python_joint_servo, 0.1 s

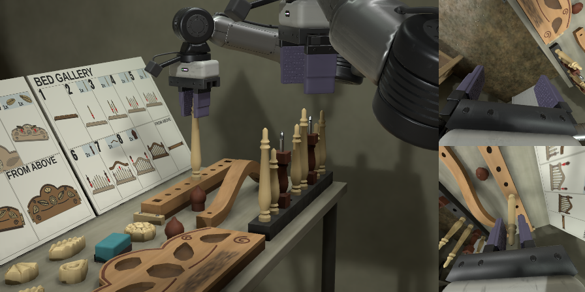R joints 82 70 -67 76 83 -105 -34, 515 -578 181, -1 0 -100, 64 -77 0, 24. L joints 95 2 -65 89 96 -115 90, 442 -77 304, 0 0 -100, 0 -100 0, 94. Torso joints 280. Base. Camera 729 793 419, -18 -96 -22, -98 19 -1
right.servo_j([1.430, 1.213, -1.171, 1.326, 1.457, -1.824, -0.601])
right.gripper.move(0.024)
left.servo_j([1.666, 0.030, -1.136, 1.561, 1.671, -2.007, 1.575])
left.gripper.move(0.094)
torso.move(0.280)
base.move(0.000, 0.000, 0.000)

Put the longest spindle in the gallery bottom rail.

right.servo_j([1.430, 1.213, -1.171, 1.326, 1.456, -1.824, -0.601])
right.gripper.move(0.036)
left.servo_j([1.667, 0.029, -1.136, 1.560, 1.671, -2.007, 1.574])
